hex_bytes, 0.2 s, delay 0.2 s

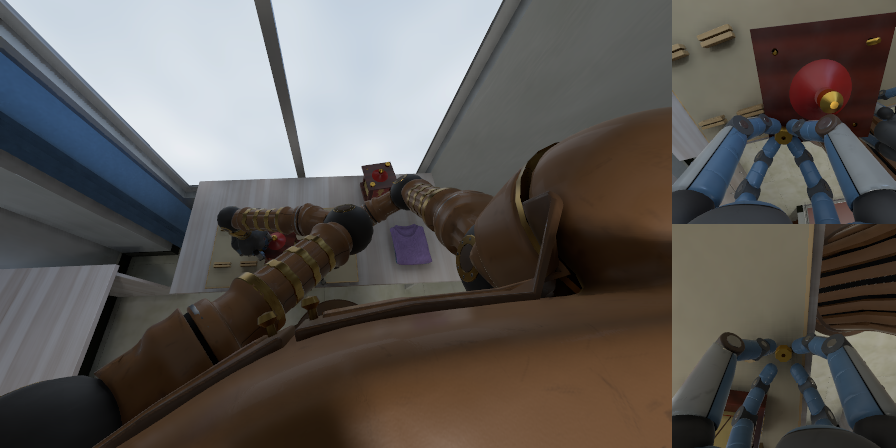R -106 1069 249, 0 100 0, -69 0 -73, 37, tips 0 -28 178, 29 0 179, -1 28 179, -28 1 179. L -327 907 320, 0 100 0, 86 0 51, 20, tips 0 18 178, 19 0 179, 0 -21 178, -20 0 179. Camera 1848, 0 90 44, 100 0 0

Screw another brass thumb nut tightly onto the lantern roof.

800800800800800800CF18008008008008008008008008008008008007F98098027E97F9B20F9B800800800800800800800800800800800800
